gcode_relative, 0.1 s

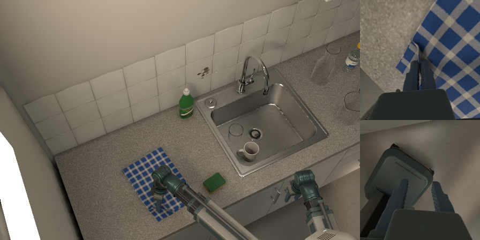R 414 39 927, 0 0 -100, 50 -87 0, 36. L 171 610 937, -29 1 -96, 95 11 -29, 3. Camera -387 295 2710, 50 18 -85, 33 -95 -1

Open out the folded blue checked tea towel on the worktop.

T2 G91 G1 X8.1 Y-0.1 Z6.9 A0.4 B3.3 C-0.5 S4.8
